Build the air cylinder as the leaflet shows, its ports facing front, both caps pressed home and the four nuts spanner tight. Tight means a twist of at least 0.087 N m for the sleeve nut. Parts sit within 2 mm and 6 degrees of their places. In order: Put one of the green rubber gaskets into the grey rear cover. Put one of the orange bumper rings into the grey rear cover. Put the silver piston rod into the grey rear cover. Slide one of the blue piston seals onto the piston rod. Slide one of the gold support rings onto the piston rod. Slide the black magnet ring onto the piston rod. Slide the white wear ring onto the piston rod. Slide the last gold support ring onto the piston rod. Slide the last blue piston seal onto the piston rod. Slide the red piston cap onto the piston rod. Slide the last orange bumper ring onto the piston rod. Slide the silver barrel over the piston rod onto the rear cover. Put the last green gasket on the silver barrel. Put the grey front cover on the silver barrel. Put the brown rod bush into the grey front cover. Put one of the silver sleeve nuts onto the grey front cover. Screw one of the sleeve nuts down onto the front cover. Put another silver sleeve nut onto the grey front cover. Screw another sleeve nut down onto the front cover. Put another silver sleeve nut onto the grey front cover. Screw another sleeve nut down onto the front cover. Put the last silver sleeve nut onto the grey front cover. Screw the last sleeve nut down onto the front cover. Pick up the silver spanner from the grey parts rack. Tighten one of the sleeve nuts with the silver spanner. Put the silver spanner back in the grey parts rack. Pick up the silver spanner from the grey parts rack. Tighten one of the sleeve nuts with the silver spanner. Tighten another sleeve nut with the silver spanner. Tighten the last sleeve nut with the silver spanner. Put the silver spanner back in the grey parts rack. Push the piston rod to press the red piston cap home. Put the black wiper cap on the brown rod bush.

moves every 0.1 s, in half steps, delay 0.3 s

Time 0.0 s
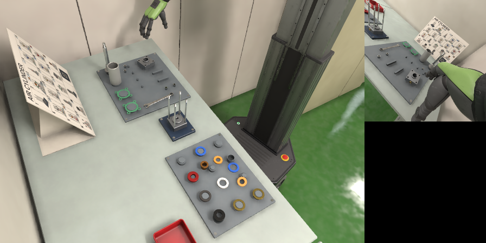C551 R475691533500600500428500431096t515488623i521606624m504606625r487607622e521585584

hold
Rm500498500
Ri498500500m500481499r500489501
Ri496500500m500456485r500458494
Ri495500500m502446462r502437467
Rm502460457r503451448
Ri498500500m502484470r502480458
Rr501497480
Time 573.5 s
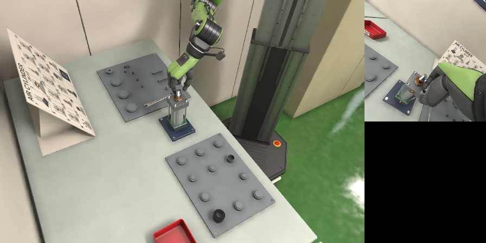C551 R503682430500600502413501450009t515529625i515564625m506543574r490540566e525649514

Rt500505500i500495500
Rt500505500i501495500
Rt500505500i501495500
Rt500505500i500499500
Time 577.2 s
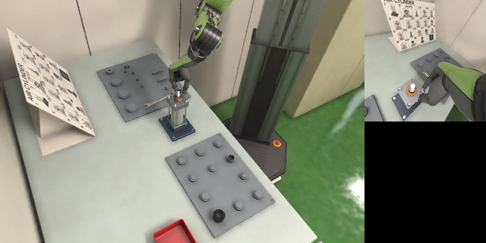C551 R503682430507594467418524553008t515531625i516564626m507544566r490542559e529652503

R500500500501492501500m500500502r500499504
R499500499503482503500m500500502
R499498499504472504500
R500498497506464505500m499500502
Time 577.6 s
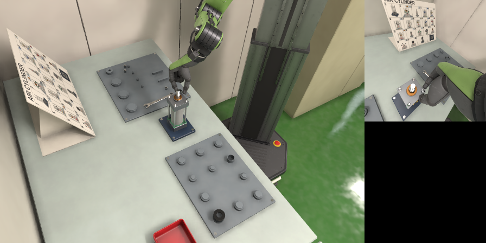C551 R503682430507594468417524551008t515530625i516563626m507544572r490541565e529652503

R500498497509462505500
R500500497509462505500m500500501
R500500497507462507500
R500500497507462507500
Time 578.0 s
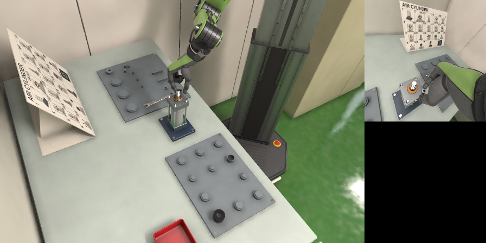C551 R503682430511596474407519531008t515530625i516563626m506543574r490540566e527651506

R501498499509462508500
R500498497509462508500
R501500496508462510500
R501500496508462510500
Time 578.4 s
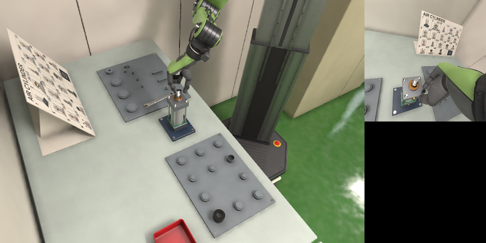C551 R503682430512598483401513509008t515530625i516564626m507543575r490540566e527651508

R503500497509462511500
R501500499509464511500
R501500499509464511500
R503500497509466511500
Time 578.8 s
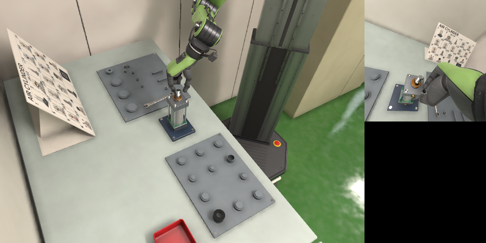C551 R502682430508599493403506478008t515530625i516563626m506543574r490540566e525650512

R504500498508470510500
R504500498506478508500
R501500499504488504500
hold
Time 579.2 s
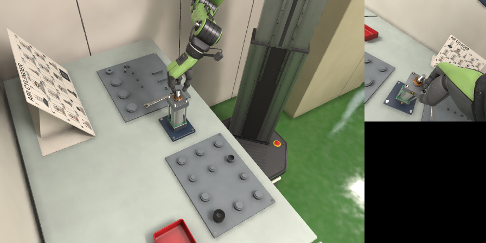C551 R502682430502600500410502457008t515530625i516563626m506543574r490540566e525649513

hold
Rt499505500i500494500
Rt499506500
Rt500506500i501493500
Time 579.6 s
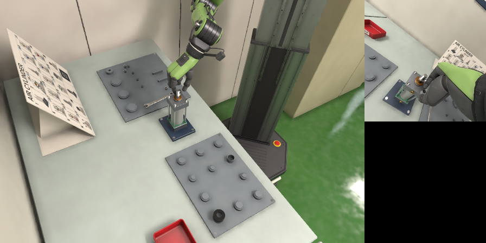C551 R502682430500600503413501450008t515530625i516563626m506543574r490540566e525649514

Rt500506500i501493500
Rt500502499i500496499
Rt501506498i501492497m500500499r500500499
Rt501511496i502488495m500500497r500500497
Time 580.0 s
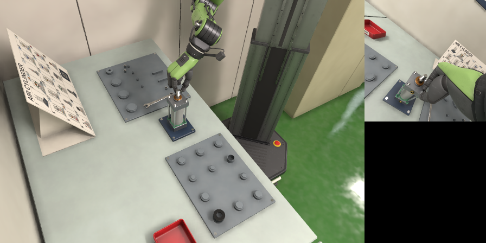C551 R502682430500600503413501451000t515536625i516558627m506543574r490540566e525649514

Rt502515495i503486494
R503500503499502499500m500500497r500500497
R501500501497508497500t502514495m500500497r500500497
R500500500496516496500m500500497
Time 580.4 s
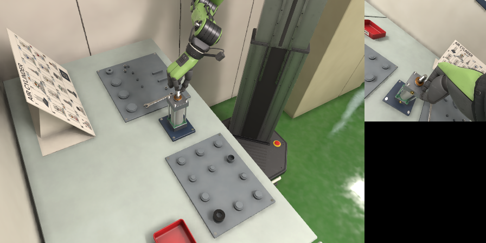C551 R502682430500600503413501451000t515536625i516556626m506543572r490540564e525649514

R500500500494526492500t501512496m500500497r500500497
R500500503491534489500
R500500503491536489500t503512496m500500497r500501497
R500500503491536489500
